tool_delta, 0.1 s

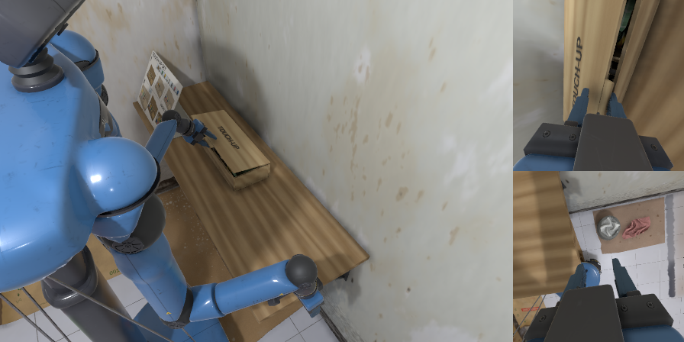R 136 965 435, 17 98 10, 50 0 -86, 50. L -212 981 1172, 56 76 33, -66 65 -38, 36. Base. Camera 1900, -1 71 71, 100 1 0

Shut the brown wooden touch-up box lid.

R500500500 L500511508501500500499 B500500500
